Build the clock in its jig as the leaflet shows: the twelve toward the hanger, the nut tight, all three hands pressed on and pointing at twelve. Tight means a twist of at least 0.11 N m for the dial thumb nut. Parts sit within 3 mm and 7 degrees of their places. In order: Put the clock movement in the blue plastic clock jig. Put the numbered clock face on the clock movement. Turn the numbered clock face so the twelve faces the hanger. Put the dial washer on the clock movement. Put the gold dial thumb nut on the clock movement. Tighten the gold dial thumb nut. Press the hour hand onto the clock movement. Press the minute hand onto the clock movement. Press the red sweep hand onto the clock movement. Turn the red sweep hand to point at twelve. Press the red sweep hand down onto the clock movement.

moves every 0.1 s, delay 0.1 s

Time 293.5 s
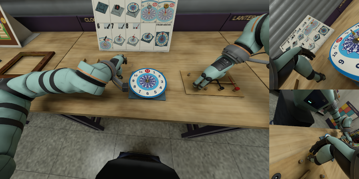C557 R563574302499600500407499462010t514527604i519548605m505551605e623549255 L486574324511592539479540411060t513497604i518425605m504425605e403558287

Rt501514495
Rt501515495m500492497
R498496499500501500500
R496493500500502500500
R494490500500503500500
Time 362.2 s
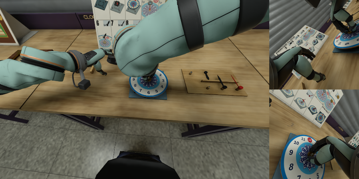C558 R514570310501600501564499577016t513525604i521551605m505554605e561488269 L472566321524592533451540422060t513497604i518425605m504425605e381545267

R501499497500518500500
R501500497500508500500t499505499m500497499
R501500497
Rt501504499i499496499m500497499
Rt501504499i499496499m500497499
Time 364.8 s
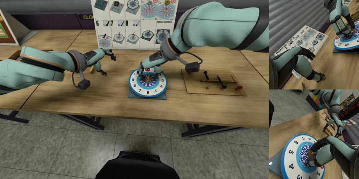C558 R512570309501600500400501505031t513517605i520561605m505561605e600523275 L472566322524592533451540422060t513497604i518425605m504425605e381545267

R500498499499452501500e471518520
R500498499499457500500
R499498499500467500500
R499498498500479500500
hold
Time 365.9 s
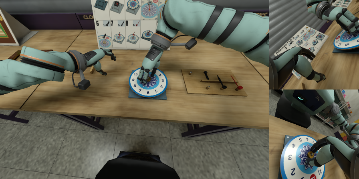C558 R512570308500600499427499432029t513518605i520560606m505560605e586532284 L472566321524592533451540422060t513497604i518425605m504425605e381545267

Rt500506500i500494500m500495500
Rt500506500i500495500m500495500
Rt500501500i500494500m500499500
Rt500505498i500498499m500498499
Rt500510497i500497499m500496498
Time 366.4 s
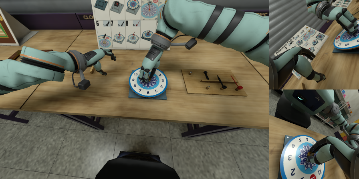C558 R512570308500600499427499432017t513524605i520553606m505554606e586532284 L472566321524592533451540422060t513497604i518425605m504425605e381545267

Rt500511497m500495498
Rt500508498m500496498
Ri499497499
R500500499500505500500
R501500499500514500500e509510497
R501499499500524500500
R501500498500535500500
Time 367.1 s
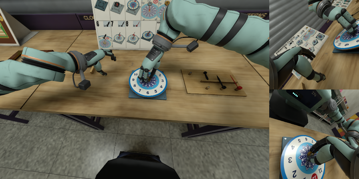C558 R512570309500600499418500443015t513526605i520552605m505554605e588534283 L472567322524591533451540423060t513497604i518425605m504425605e381545267

R501500499500541500500
R501500499500542501500
R501500499501543501500
R501500499501543500500
R501500499500543500500
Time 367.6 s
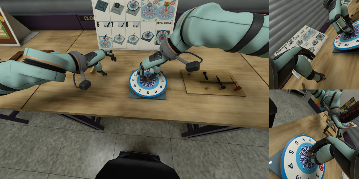C557 R512571310500600500401500517014t512527604i520552605m505555605e601529276 L472567322524591533451540423060t513497604i518425605m504425605e381545267

R501501499500543501500
R501501499500543500500
R501501499500543500500
R501501499501543500500
R502502499501543500500e469473505
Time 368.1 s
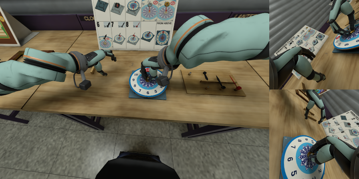C557 R512570310499600500444500583009t511531603i519550605m506555605e599515273 L472567322524592533451540422060t513497604i518425605m504425605e381545267

R502502499500544499500
R502502499500544499500t502503499
R503502499500543499500t502504499i500499500m500495499
R503502499500543499500
R502502499500544499500
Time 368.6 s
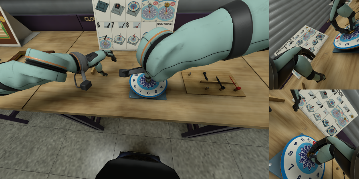C557 R513571311499600500521500598009t511531603i520550605m506554605e579500274 L472568322524592533451540422060t513497604i518425605m504425605e381546268

R502502498500544499500t503503499i499500500
R502502498500539499500t503504499i499500500e451486491
R502503498500530499500
R502502497500519499500
R502502497500509499500
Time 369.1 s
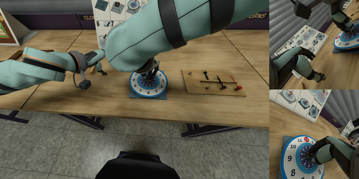C558 R514570310500600501577499563008t510531603i520550604m506554605e556489269 L472567322524591533451540422060t513497604i518425605m504425605e382545267

hold
hold
R502502498499500500500t503505499
Rt503500500i499502500m499499499
R503503498t503493501i500507501m499504500
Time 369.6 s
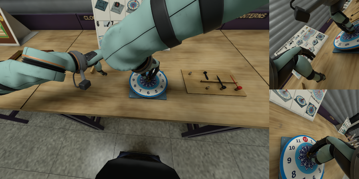C558 R514570310501600501580499560008t510531603i520550604m506553605e553489269 L472567322524591533451540422060t513497604i518425605m504425605e381545267

R504503498499499500500t502487501i501511501m500508500
R503503499499490500500t502486502i500512502
R501502499500479500500t501485502
R500502499500467499500t500484502i500502500
R500502498499457499500t500483502
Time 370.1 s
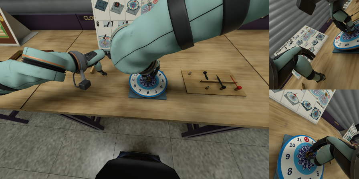C558 R514570310500600501565499576025t514524604i520562606m506561605e558489270 L472567322524592533451540422060t513497604i518425605m504425605e381545267

R500500499500453500500t500494500
R501499498500452501500t500502500
R502498498500452501500t499505500
R502498499500452501500
R501499500500452500500t500503500
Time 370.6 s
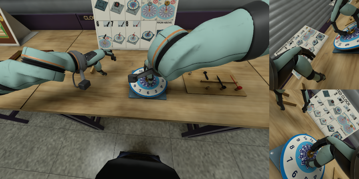C558 R513571310500600500483500598033t513516605i520561605m506561605e585501273 L472567322524591533451540423060t513497604i518425605m504425605e381545267

R501498500500452500500
R501498500500452501500
R501498499500452501500
R501498500500452501500
R501499500500452501500
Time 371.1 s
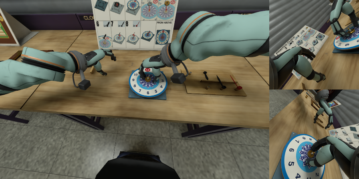C558 R512571310501600501412501548031t513517605i520561605m506561605e601517272 L472567322524592533451540422060t513497604i518425605m504425605e381545267

R500499500499452501500
R500499499499452501500
R500499499499452501500
R499499499499454500500
R499499499500462500500
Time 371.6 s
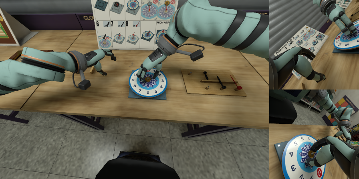C558 R513571309500600500408500461031t513518605i520561605m506561605e595532279 L472567322524592533451540422060t513497604i518425605m504425605e381545267

R499499499500472500500
R500498498500485500500
R500498498500495500500
hold
hold
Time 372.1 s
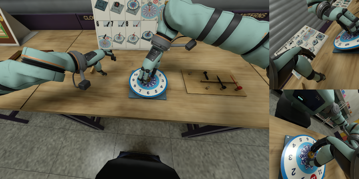C558 R512571309499600499427499432031t513518605i520561605m506561605e586534284 L472567322524592533451540422060t513497604i518425605m504425605e381545267

R501500499
R501501499
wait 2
Rt500503500i500497500m500498501
Rt500505500i500494500m500496501
Rt500505500m500495500
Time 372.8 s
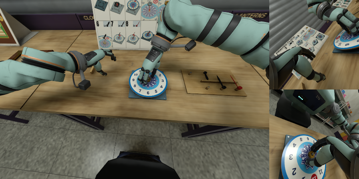C558 R512571309500600499427499432030t513518605i520561605m506561605e586534284 L472567322524592533451540422060t513497604i518425605m504425605e381545267

Rt500505500i500494500m500494500
Rt500505500i500494500m500494500
Rt500505500i500494500m500499500
Rt500501499i499497499m500498499
R501500499t500507498i499497499m500496498
